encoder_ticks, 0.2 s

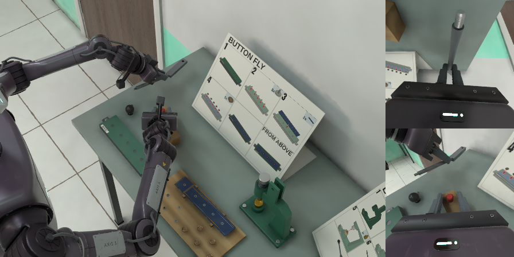R joints 46 -1 -65 64 -23 -19 -138, 575 255 57, 42 75 -52, 87 -49 0, 36. L joints 23 50 -17 88 -48 -38 74, 642 383 74, 67 2 -75, -3 100 0, 11. Torso joints 712. Base. Camera 165 -725 1388, 28 52 -80, 88 -47 0
2569,2031,1310,2773,1783,1829,481,36,2312,2614,1855,3052,1507,1619,2891,11,712,0,0,2048

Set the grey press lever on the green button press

2570,2029,1309,2767,1785,1830,480,36,2310,2615,1856,3054,1509,1619,2890,0,712,0,0,2048
